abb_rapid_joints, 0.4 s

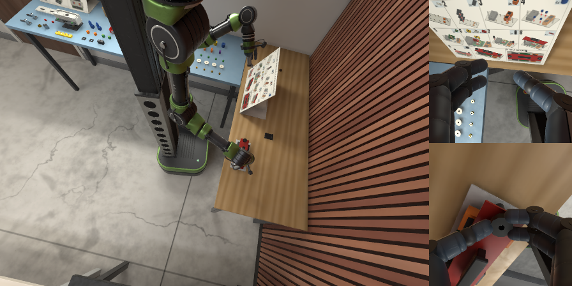R joints 27 -8 85 34 -58 116, 411 -334 44, -6 -2 -100, -90 -42 7, 13, tips 0 -16 129, 12 13 130, -12 14 130. L joints 0 -14 142 31 -109 86, 404 187 352, 43 16 -89, -14 -96 -24, 32, tips 0 25 146, 12 -24 147, -12 -24 147. Torso joints 838. Base. Camera 169 -653 1069, 7 40 -91, 99 7 11
T_ROB_R: MoveAbsJ [26.5,-7.8,85.3,33.5,-58.0,115.6], vmax, fine, tool0;
T_ROB_R: g_MoveTo 12.9;
T_ROB_R: Set_thumb [0.0,-16.5,129.1];
T_ROB_R: Set_index [11.5,12.9,129.6];
T_ROB_R: Set_middle [-11.5,14.2,129.9];
T_ROB_L: MoveAbsJ [-0.5,-14.4,142.4,31.2,-108.9,86.2], vmax, fine, tool0;
T_ROB_L: g_MoveTo 32.3;
T_ROB_L: Set_thumb [0.0,25.2,145.5];
T_ROB_L: Set_index [11.5,-24.1,146.8];
T_ROB_L: Set_middle [-11.5,-24.4,146.8];
Set_torso [837.6];
Set_base [0.0,0.0,0.0];

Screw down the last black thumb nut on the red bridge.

T_ROB_R: MoveAbsJ [21.7,-11.1,88.0,14.1,-41.0,156.8], vmax, fine, tool0;
T_ROB_R: g_MoveTo 12.5;
T_ROB_R: Set_thumb [0.0,-17.2,129.3];
T_ROB_R: Set_index [11.5,13.4,129.8];
T_ROB_R: Set_middle [-11.5,14.7,130.1];
T_ROB_L: g_MoveTo 32.1;
T_ROB_L: Set_thumb [0.0,25.4,145.6];
T_ROB_L: Set_index [11.5,-24.8,146.1];
T_ROB_L: Set_middle [-11.5,-24.8,146.0];
Set_base [-0.1,0.2,0.0];
